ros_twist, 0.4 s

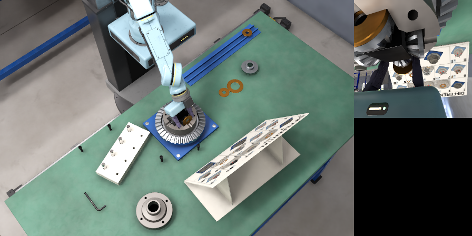R 593 -201 106, 49 0 -87, 0 100 0, 55. Base. Camera 1175 -712 1453, -39 30 -87, 66 75 -4

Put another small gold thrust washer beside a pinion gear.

twist: {linear: {x: 0.000, y: 0.000, z: 0.029}, angular: {x: 0.00, y: 0.00, z: 0.00}}
gripper: {position: 0.058}
cmd_vel: {linear: {x: 0.000, y: 0.000}, angular: {z: 0.000}}
